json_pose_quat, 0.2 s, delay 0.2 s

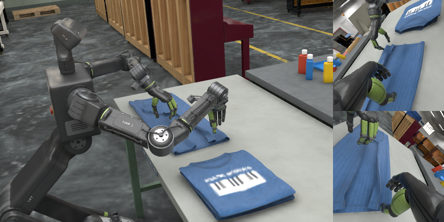R 553 -233 863, 1 1 -100, 35 94 1, 47, tips 15 15 124, 21 77 126, 4 78 126, -13 78 121, -28 81 109. L 395 -54 883, -1 1 -100, -80 61 1, 47, tips 15 -16 124, 21 -78 125, 4 -78 125, -13 -78 122, -28 -81 109. Base. Camera -88 -1674 1611, 27 88 -39, 94 -33 -9
{"right": {"position": [0.553, -0.233, 0.863], "rotation": [0.002, 0.178, 0.984, 0.005], "gripper": 0.047, "thumb": [0.015, 0.015, 0.124], "index": [0.021, 0.077, 0.126], "middle": [0.004, 0.078, 0.126], "ring": [-0.013, 0.078, 0.121], "little": [-0.028, 0.081, 0.109]}, "left": {"position": [0.395, -0.054, 0.883], "rotation": [0.001, 0.444, -0.896, -0.006], "gripper": 0.047, "thumb": [0.015, -0.016, 0.124], "index": [0.021, -0.078, 0.125], "middle": [0.004, -0.078, 0.125], "ring": [-0.013, -0.078, 0.122], "little": [-0.028, -0.081, 0.109]}, "base": [0.000, 0.000, 0.000]}

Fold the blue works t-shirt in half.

{"right": {"position": [0.564, -0.232, 0.860], "rotation": [0.003, 0.071, 0.997, 0.004], "middle": [0.004, 0.077, 0.126], "ring": [-0.012, 0.078, 0.121]}, "left": {"position": [0.395, -0.115, 0.880], "rotation": [0.002, 0.315, -0.949, -0.002]}}
